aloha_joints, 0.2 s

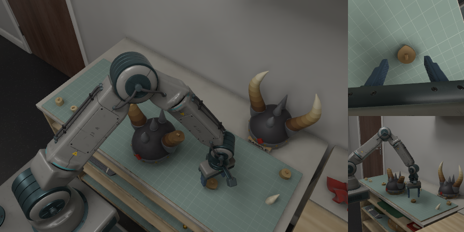R joints 14 46 -29 105 35 37 53, 470 -295 67, 1 0 -100, -89 45 -1, 69. Torso joints 559. Base. Camera 9 -441 1042, 49 34 -80, 59 -80 2
[0.245, 0.805, -0.502, 1.837, 0.610, 0.651, 0.928, 0.63, 0.559, 0.000, 0.000, 0.000]

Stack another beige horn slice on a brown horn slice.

[0.256, 0.830, -0.486, 1.836, 0.627, 0.627, 0.924, 0.63, 0.559, 0.000, 0.000, 0.000]
